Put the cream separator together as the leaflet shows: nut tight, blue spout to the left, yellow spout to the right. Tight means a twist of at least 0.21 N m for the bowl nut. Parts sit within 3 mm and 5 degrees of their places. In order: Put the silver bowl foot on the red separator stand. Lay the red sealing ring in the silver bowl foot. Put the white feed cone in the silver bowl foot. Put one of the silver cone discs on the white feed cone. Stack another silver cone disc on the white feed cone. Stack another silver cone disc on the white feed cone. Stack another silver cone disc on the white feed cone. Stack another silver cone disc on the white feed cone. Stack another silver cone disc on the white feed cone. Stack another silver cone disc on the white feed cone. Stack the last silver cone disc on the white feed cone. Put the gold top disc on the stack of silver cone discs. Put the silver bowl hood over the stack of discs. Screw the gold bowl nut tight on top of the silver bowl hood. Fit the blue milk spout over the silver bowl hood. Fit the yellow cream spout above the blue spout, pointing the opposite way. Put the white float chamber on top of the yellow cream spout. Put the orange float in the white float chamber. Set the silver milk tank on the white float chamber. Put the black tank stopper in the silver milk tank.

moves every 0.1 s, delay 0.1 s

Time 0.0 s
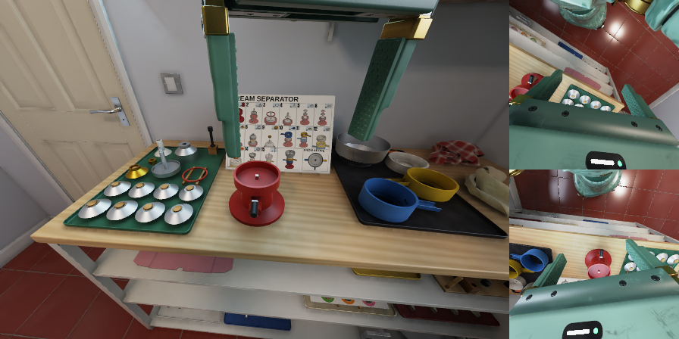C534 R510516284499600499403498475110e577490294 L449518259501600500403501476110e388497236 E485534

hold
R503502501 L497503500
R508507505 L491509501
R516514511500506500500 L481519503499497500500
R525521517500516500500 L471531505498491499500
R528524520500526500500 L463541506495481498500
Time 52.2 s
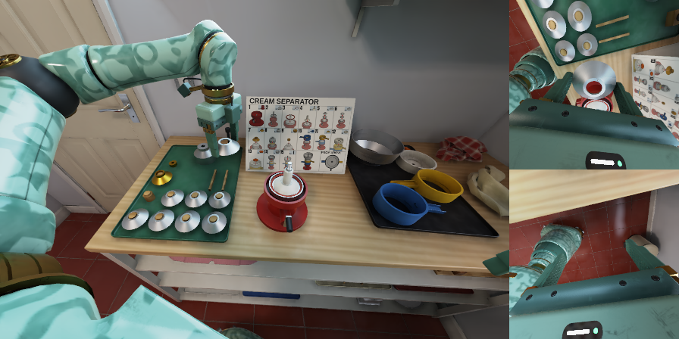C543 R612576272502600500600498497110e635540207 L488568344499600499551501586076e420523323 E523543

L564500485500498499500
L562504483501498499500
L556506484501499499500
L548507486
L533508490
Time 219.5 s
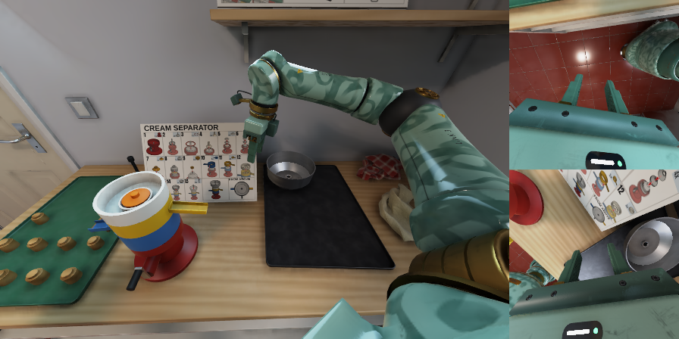C538 R504572360487599507539499592048e576530333 L369599243499600501594501466042e376537171 E468538

R549535539497505493500
R544540539498505494500
R539545538498504494500
R535548538499503495500
R531548536500502497500
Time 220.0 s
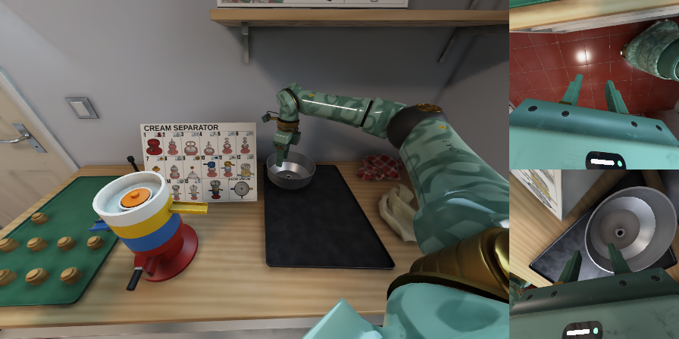C538 R528593381498600501547500588048e583537331 L369599243499600501594501466042e376537171 E468538

R527544531
R520534523
R512523514
R505513506
R501506502
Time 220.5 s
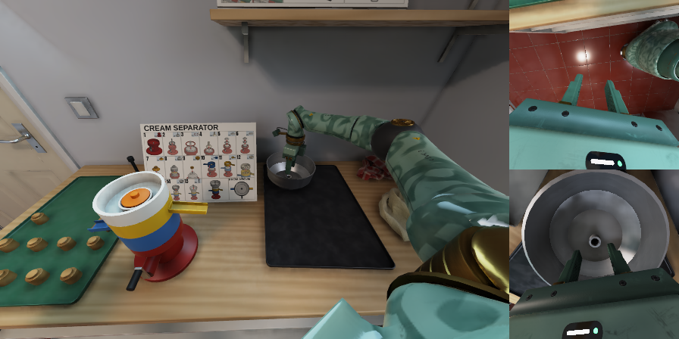C538 R539611393500600501548499588048e578545333 L369599243499600500594501466042e376537171 E468538

hold
hold
hold
R500505500
R500511500
R499518500
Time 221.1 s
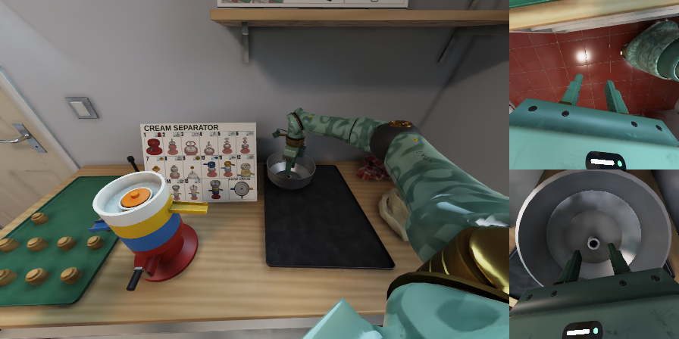C538 R539614394500600502548498588048e578547333 L369599243499600500594501466042e376537172 E468538

R499522500
R500519500
R501513499
R500507499
hold
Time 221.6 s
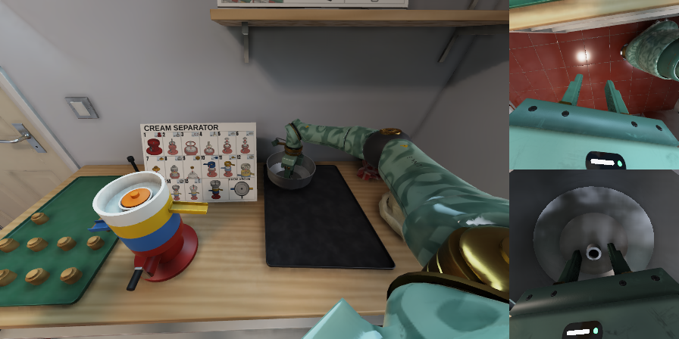C538 R539623393500600501548499588048e576551333 L369599243499600500594501466042e376537171 E468538

hold
R501499500500500500460
R501499500500500500460
R500499499500500500460
R500500499500500500490
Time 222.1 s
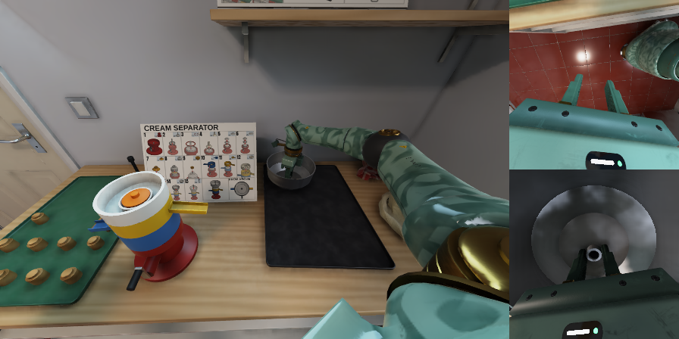C538 R539623394500600502548499588024e576551333 L369599243499600500594501466042e376537172 E468538

R500500500500501500490
R501500500500501500490
R501500500500500500500
hold
hold
hold
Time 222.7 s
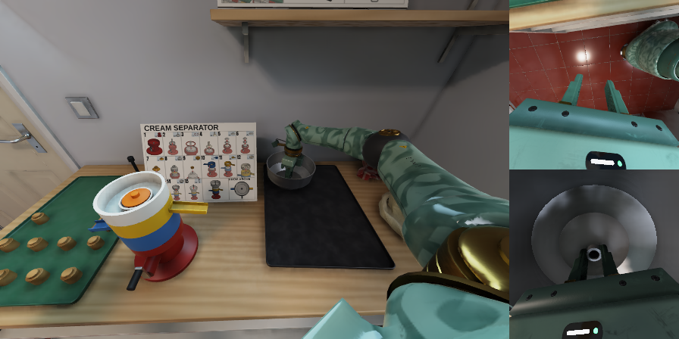C538 R539623394500600502548499588024e576552333 L369599243499600500594501466042e376537172 E468538

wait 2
R500492499
R500484498
R498476493
R496470484
R492462471
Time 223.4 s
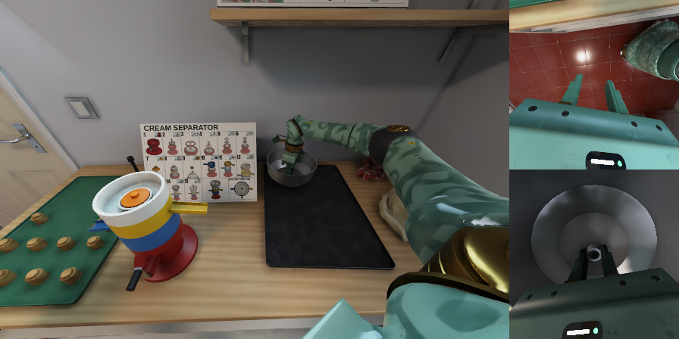C538 R538615390500600502548498588024e580547332 L369599243499600500594501466042e376537171 E468538

R490456460
R487452454
R484452452
R478454452
R471457451
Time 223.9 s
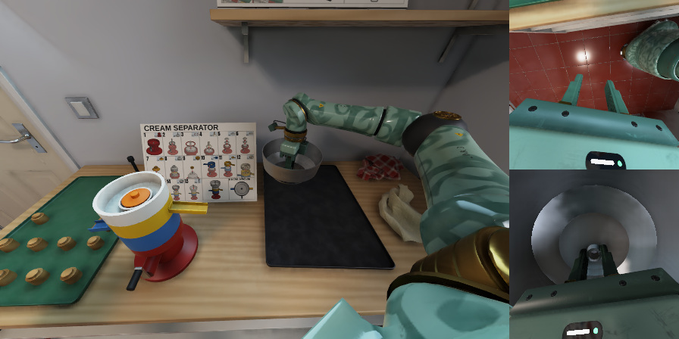C538 R531593369500600503548498588024e590540328 L369599243499600500594501466042e376537172 E468538

R465461451
R461463453
R457466454
R455468454
R453470455
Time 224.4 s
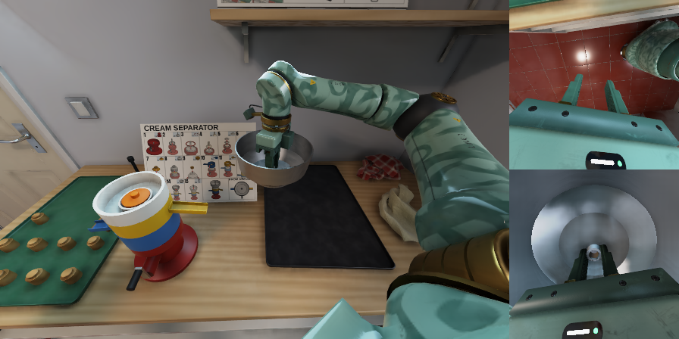C538 R509572342501600502548498587024e579530332 L369599243499600500594501466042e376537171 E468538

R451471456
R450472457
R450473457
R450473456
R451473456
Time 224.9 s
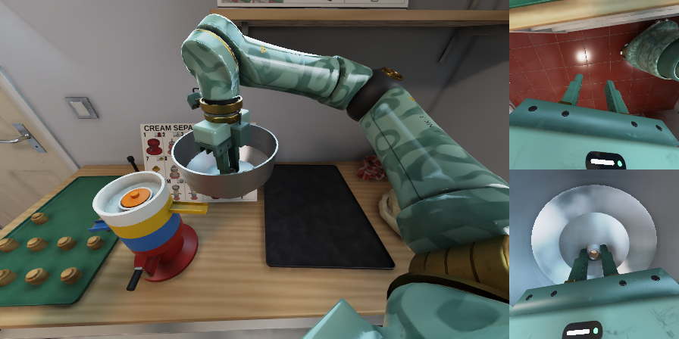C538 R483558319501600502548498588024e550520334 L369599243499600500594501466042e376537171 E468538

R454475460
R459478465
R471484474
R482489484
R492494492
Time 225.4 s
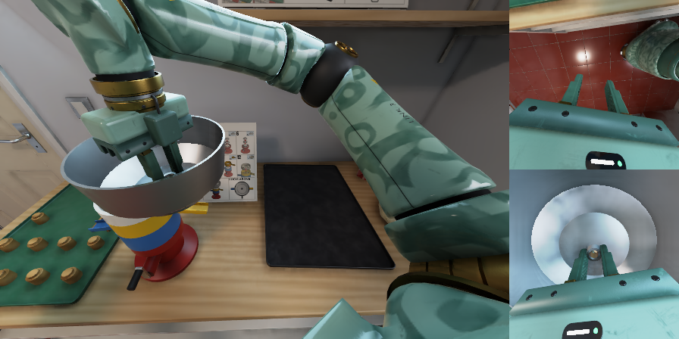C538 R465549304501600502548498588024e531513328 L369599243499600500594501466042e376537172 E468538

hold
hold
hold
hold
B504507493
B510518480
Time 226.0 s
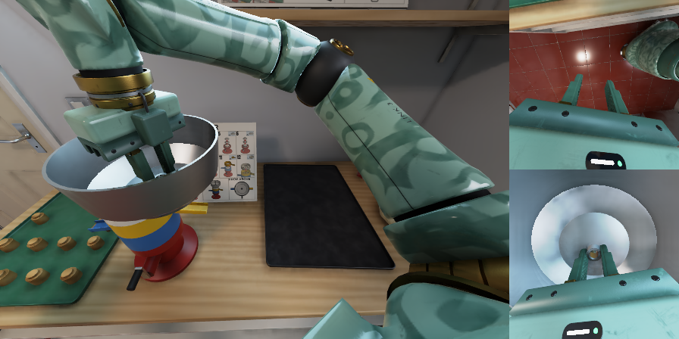C538 R464548303500600502548499588024e527513327 L369599243499600501594501466042e375537172 E468538

R497499500 B516529468
B520536461
B521539459
B519536462
B515527470
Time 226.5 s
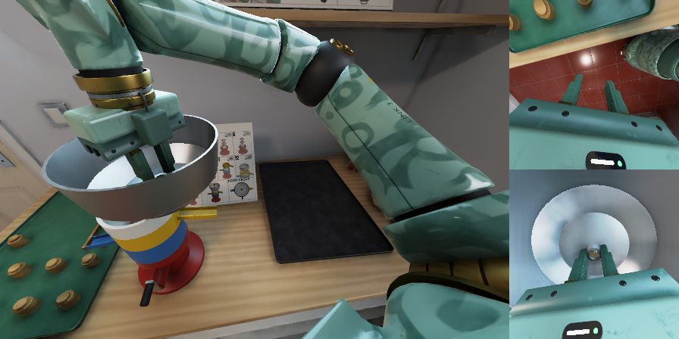C538 R464548303500600501548499588024e529513327 L370599243500600500594501466042e379537170 E468538

B509516482
B504510490
B505516484
B510530471
B514541461
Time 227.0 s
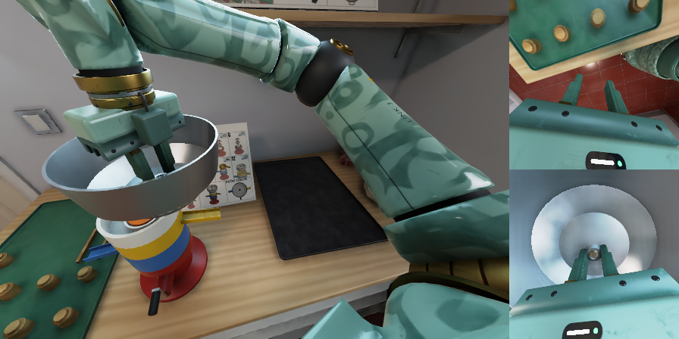C538 R463548303500600502548499588024e527513327 L369598243499600500594501466042e376537170 E468538

B516545456
B514541458
B510531468
B506517483
B503511490
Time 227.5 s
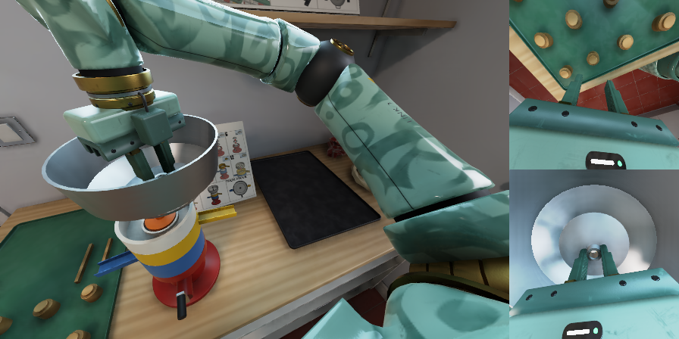C538 R464548303500600501548498588024e529512327 L370599243500600500594500466042e378537171 E468538

B502517485
B504528473
B506537464
B507542460
B507541460
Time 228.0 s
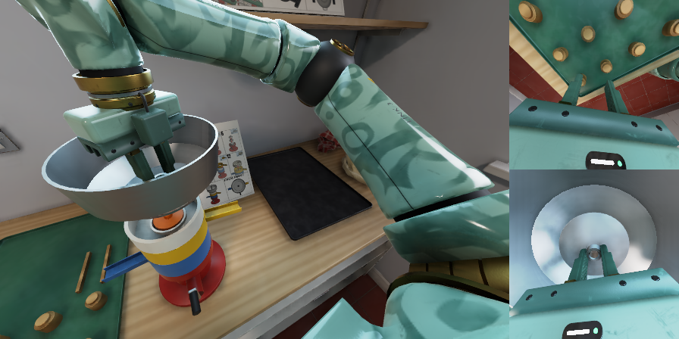C538 R464548303500600502548499588024e529513328 L369599243499600500594501466042e379537171 E468538

B505534466
B503522478
B501510491
hold
hold
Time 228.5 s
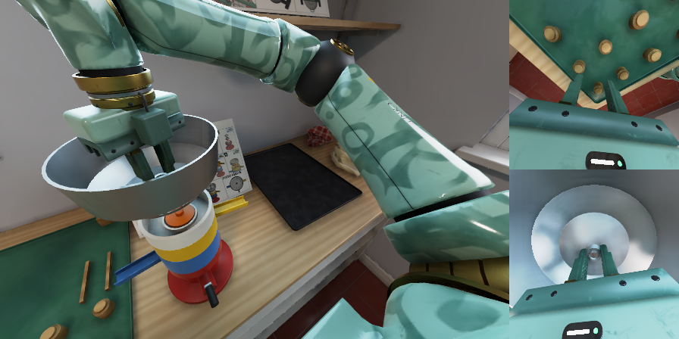C538 R464548303500600502548498588024e528512327 L369599243500600500594501466042e376537172 E468538

hold
hold
hold
hold
E503501
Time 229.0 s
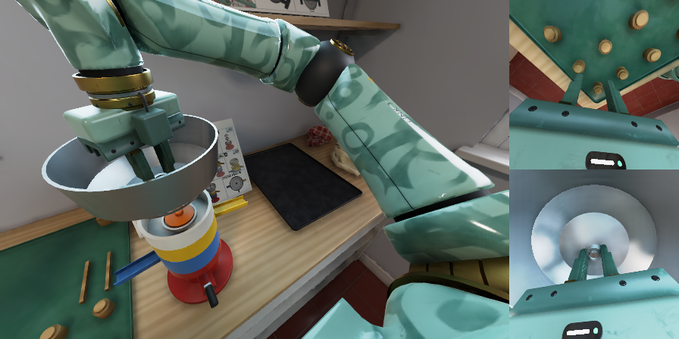C538 R464548303500600501548499588024e528513327 L369599243499600500594501466042e376537171 E468538

E521503
E551508
E584513
E607517
E613518
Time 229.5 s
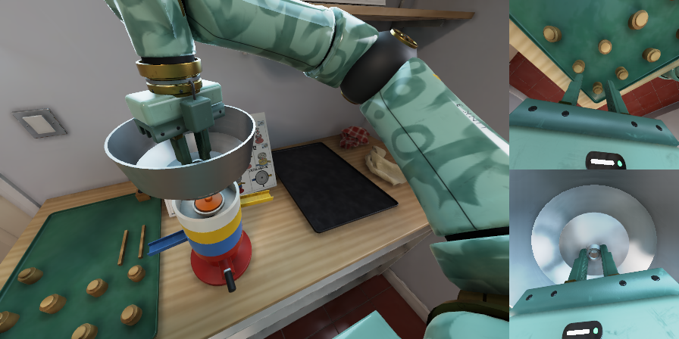C540 R482547310501600501567499574024e550512318 L376598273500600501584501446042e366536202 E482540

E599515
E568510
hold
hold
hold
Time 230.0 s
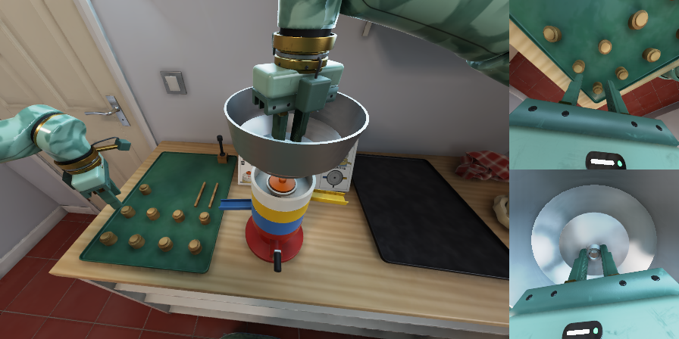C543 R517546311501600501591499541024e582510291 L406597321500600501555501416042e367535260 E506544

hold
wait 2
R501503499500499500500
R501509499500498500500
R502517500500495500500
R503523500500493500500
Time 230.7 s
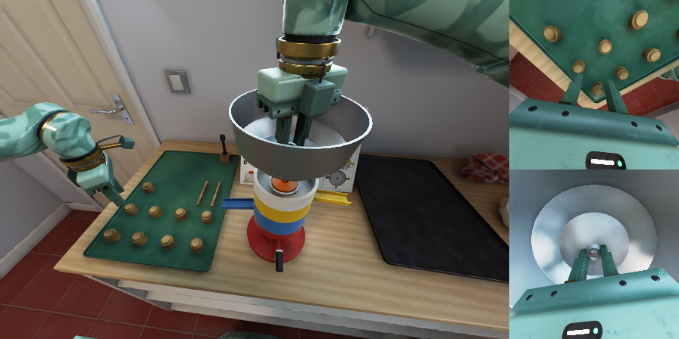C543 R518548311501600501591499541024e584512291 L406597322500600501554501416042e368535261 E506544

R502520500500495500500
R501512499
R500505499
hold
hold
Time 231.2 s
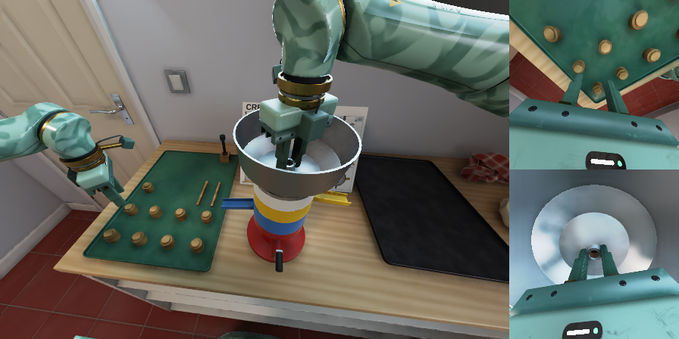C543 R518557311501600501588499547024e586517292 L406597322500600501554501416042e368535261 E506544

hold
R500500499
R500502499
R500503500
R500504500
R500504500
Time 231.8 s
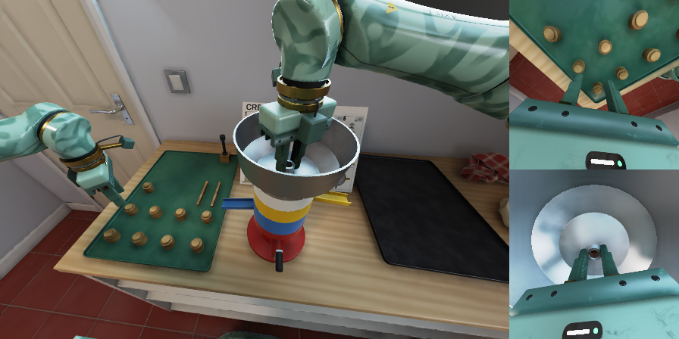C543 R518558311501600501588498547024e586518292 L406597322500600501554501416042e368535261 E506544

R500504499
R500503499
hold
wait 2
R499499499
hold
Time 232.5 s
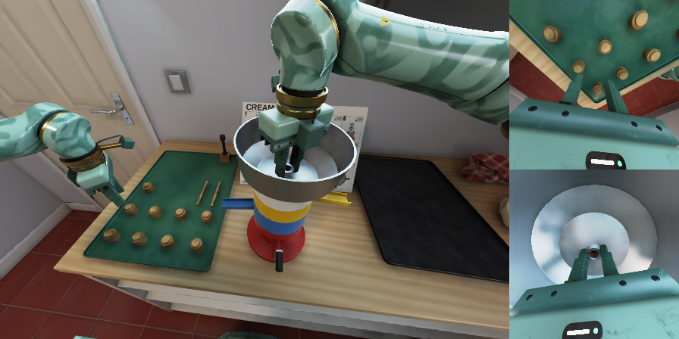C543 R518560311501600501588498547024e586519293 L406597322500600501554501416042e368535261 E506544

R500500499500500500520
hold
hold
hold
R500498499 L501499500
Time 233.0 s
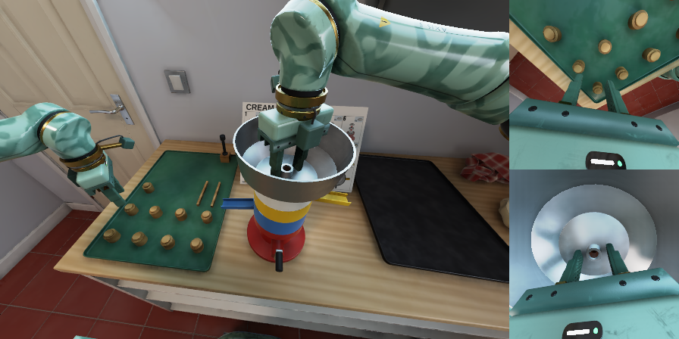C543 R518561311501600501588498547044e586520293 L406597322500600501554501416042e368535261 E506544

R500491499 L504499505
R501482500 L509498513
R505469500 L519497525501498499500
R510458499 L528497537502495497500
R520457498 L535497547505490494500
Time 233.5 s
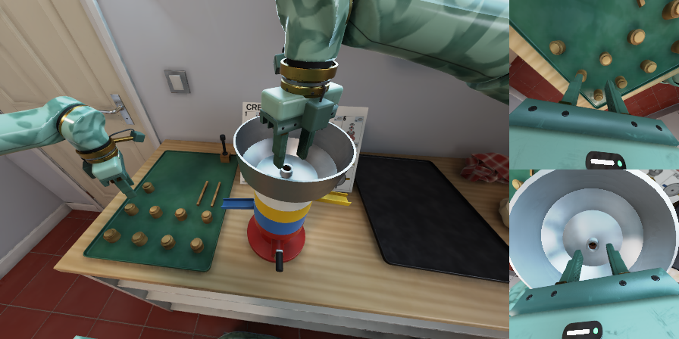C543 R520548311501600501588498547044e586511290 L414596332502600502557501418042e373532272 E506544

R531463498 L540497553507486492514
R546473498 L541496555508484492500
R558482497 L541494556509483492500
R565495496 L542493556511483492500e532502532
R566506494 L543492555511483492500e535501530
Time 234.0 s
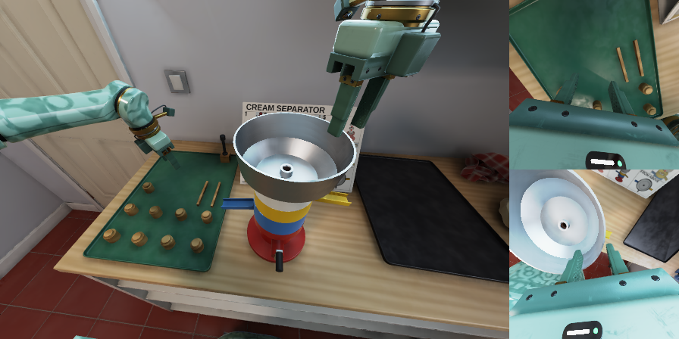C543 R542535310501600501588499547044e599504279 L433594359512598515576501435056e386532289 E506544

R564519492e546520468 L543491554511484493500
R561529491 L544491552511484494500
R557539491 L546490549510486495500
R552545490 L545488545509489497500
R545551490 L538489536506493498500
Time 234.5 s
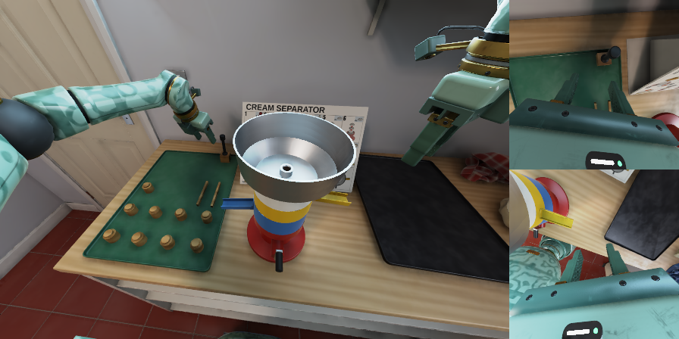C543 R575550306500600501588499547044e623515261 L457590386515592536591501459056e408533305 E506544

R539555491 L528493527
R532560493 L516498516
R525562494 L507503507
R517560495 L502503502
R510554497
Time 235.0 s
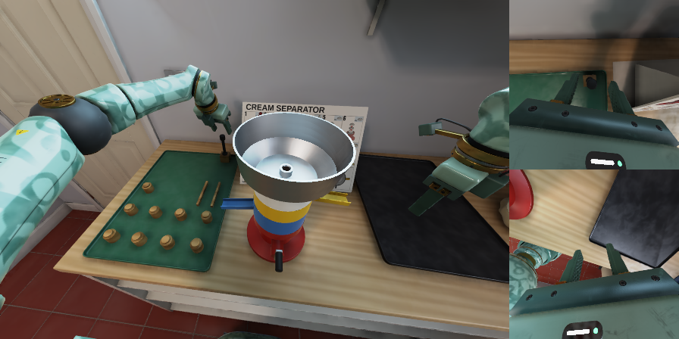C543 R593582303501600501588499547044e635532246 L468589396515591539593501462056e428535311 E506544

R505539499
R502524499
R500511499
hold
hold
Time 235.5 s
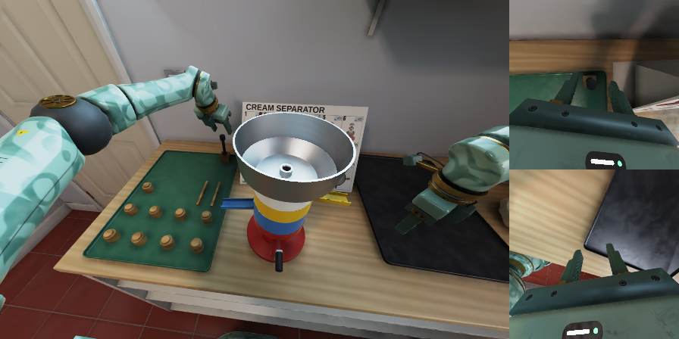C543 R595597302501600501588499547044e636539243 L468589397515591540593501462056e428536311 E506544

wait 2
L500504500
L499510500
L499517500
L499521500
L500518499
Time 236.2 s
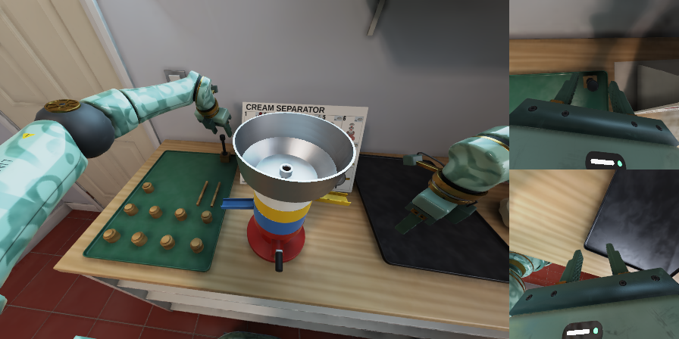C543 R595597302501600501588499547044e636539243 L468593397515591540593501463056e428538311 E506544

L500511499
L500505499
hold
hold
L500500500500500500460
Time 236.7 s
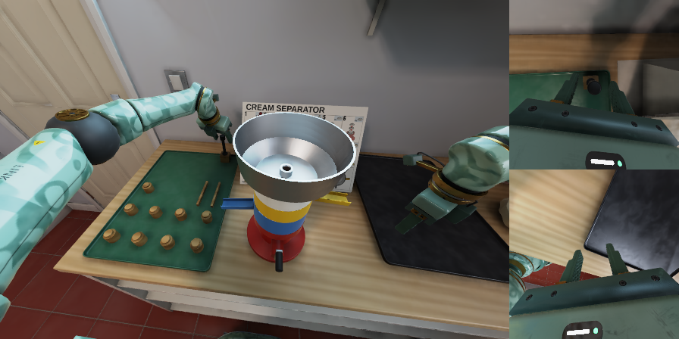C543 R595597302501600501588499547044e636539243 L468599397515591540593501462056e428541311 E506544

L500500500500500500460
L500499499500500500460
hold
hold
hold
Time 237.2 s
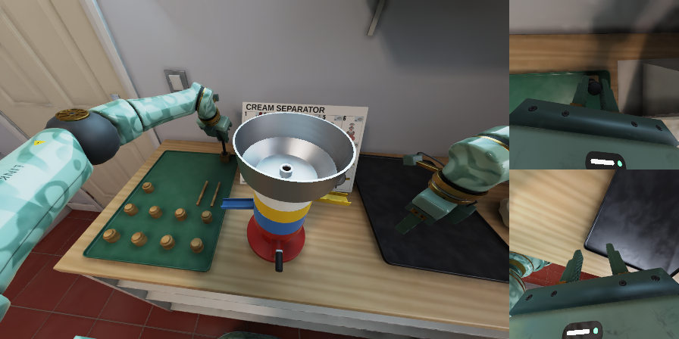C543 R595597302501600501588499547044e636539243 L468599397515591540593501462021e428541311 E506544

L500491500
L500482500500500500504
L500470499
L502460496500501500500
L505447490500505500500
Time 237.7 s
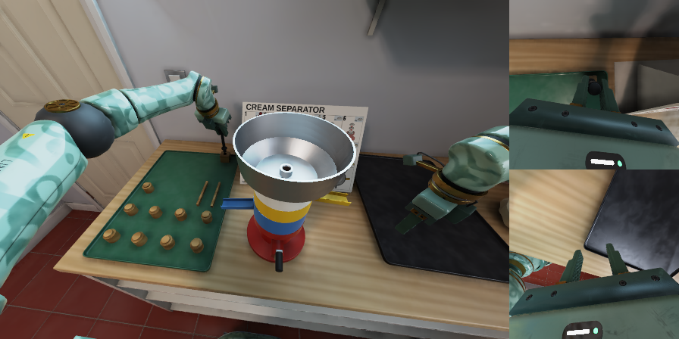C543 R595597302501600501588499547044e636539243 L468587396515591540592501462021e427534311 E506544

L509439484500511500500
L514436476500519500500
L517437470500527500500
L519439466499530500500
L521441463499531500500
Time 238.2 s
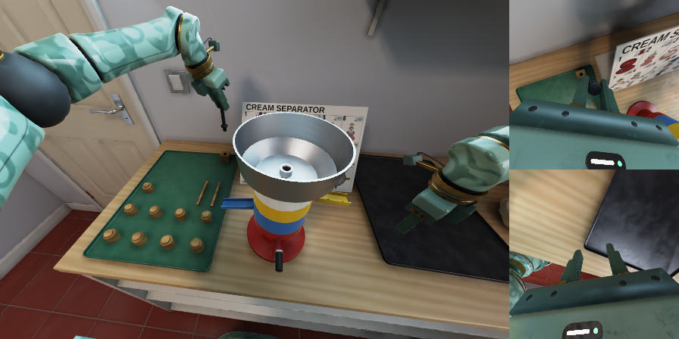C543 R595597302501600501588499547044e636539243 L475557386526590534576502435021e423521307 E506544

L523443460499531500500
L524445457499531500500
L526449454499532500500
L528453450500532500500
L530458446500531500500
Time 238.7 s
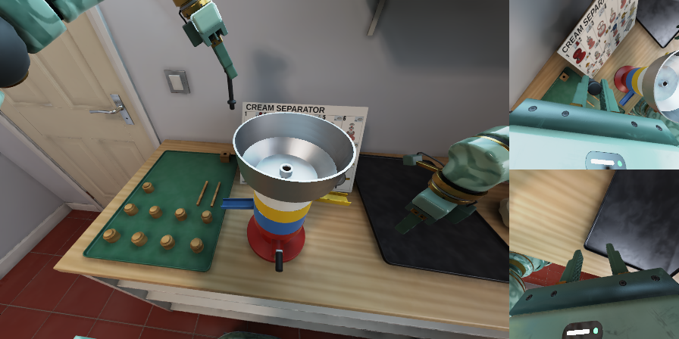C543 R595597302501600501588499547044e636539243 L487528364540591514528502404021e426506302 E506544

L532465442499531500500
L534475439499532500500
L535485437499531500500
L535496437499528499500
L534506439499523499500
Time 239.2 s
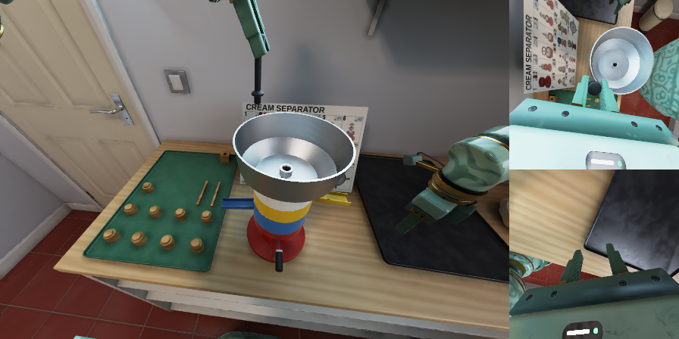C543 R595597302501600501588499547044e636539243 L507514329540591488467503406021e432496298 E506544

L528516449499515500500
L522523462499507500500
L514531476
L508535486
L503530494
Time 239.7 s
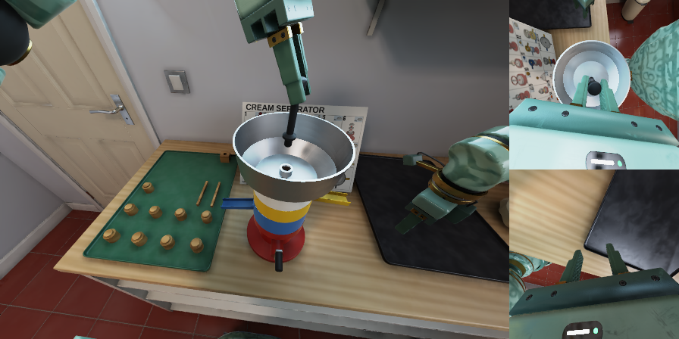C543 R595597302501600501588499547044e636539243 L518528311538591483455502411021e432502301 E506544

L501521498
L500511499
hold
hold
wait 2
L500504500
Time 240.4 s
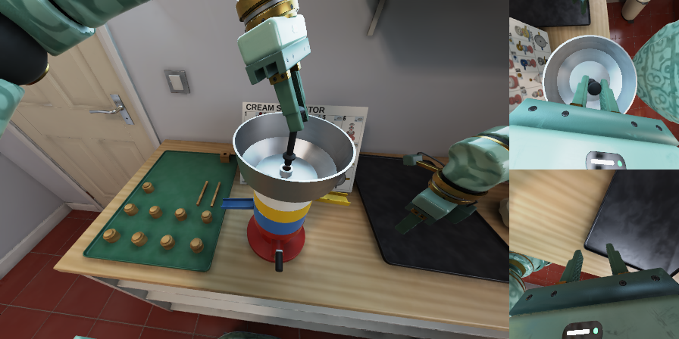C543 R595597302501600501588499547044e636539243 L518534311538591482455502411021e431505303 E506544

L500508500
L500511500
L500512500
L499510499
L499507499
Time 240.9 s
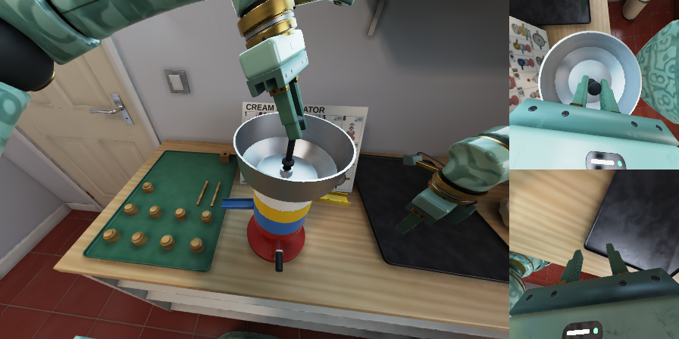C543 R595597302501600501588499547044e636539243 L518539311538591482454502411021e430508304 E506544

L500503500
hold
L500500499
hold
L499499499500500500523
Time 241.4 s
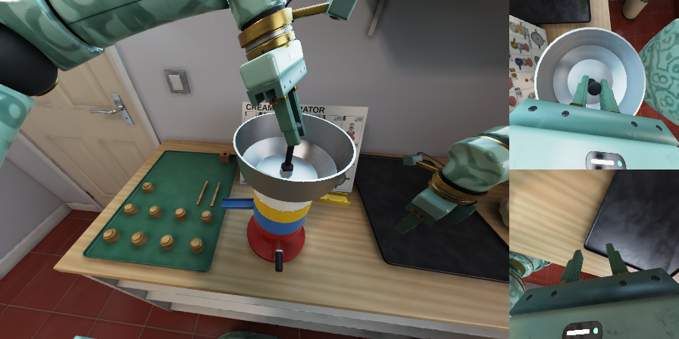C543 R595597302501600501588499547044e636539243 L518541311538591482455502411021e430509305 E506544

hold
hold
L500500500
L500499500
L500493500
L499486500
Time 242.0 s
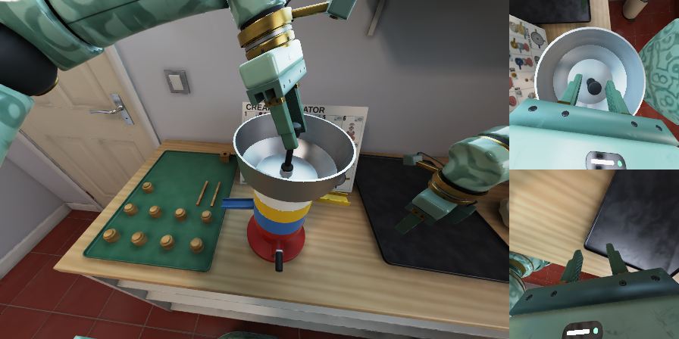C543 R595597302501600501588499547044e636539243 L518540311538591482455501411044e429509305 E506544

L496482500
L491483501
L477486506
L462490510
L450496508
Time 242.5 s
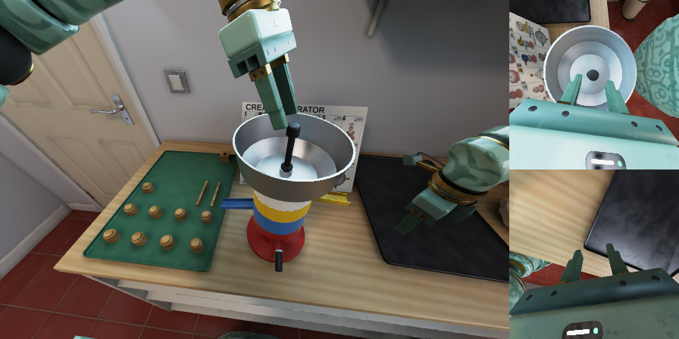C543 R595597302501600501588499547044e636539243 L511532313538591482455502411044e426505302 E506544

L444501504e454504486
L442509495e449509482
L442515486e445515477
L446517482
L453515481
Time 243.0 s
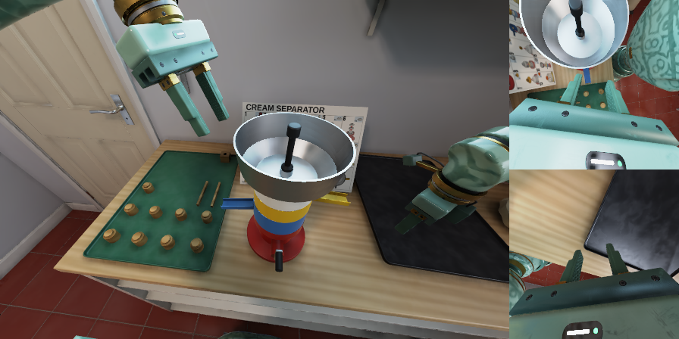C543 R595597302501600501588499547044e636539243 L481536311539590483455502411044e401510294 E506544

L467512485
L480508490
L491504495
hold
hold
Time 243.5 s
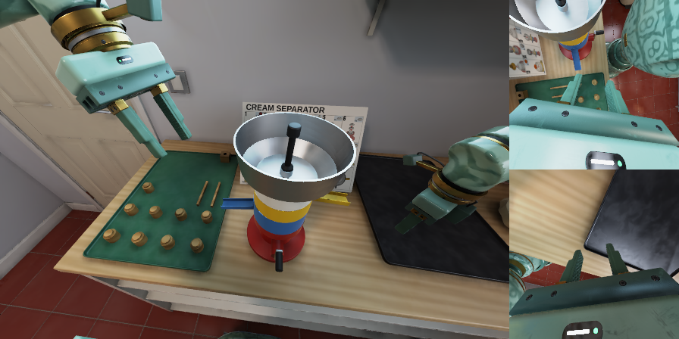C543 R595597302501600501588499547044e636539243 L468541306539591482455502411044e387516285 E506544

hold
hold
hold
hold
hold
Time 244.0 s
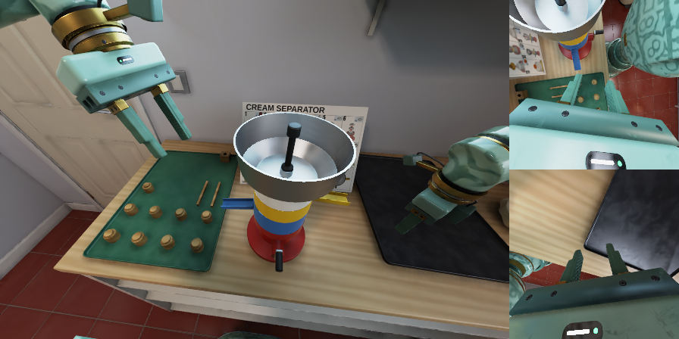C543 R595597302501600501588499547044e636539243 L469541306538591482455502411044e387516285 E506544

hold
hold
hold
hold
hold
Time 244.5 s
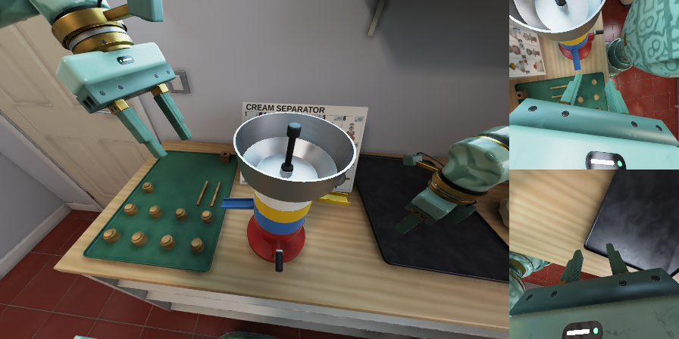C543 R595597302501600501588499547044e636539243 L469541306538591482455502411044e387516285 E506544

done
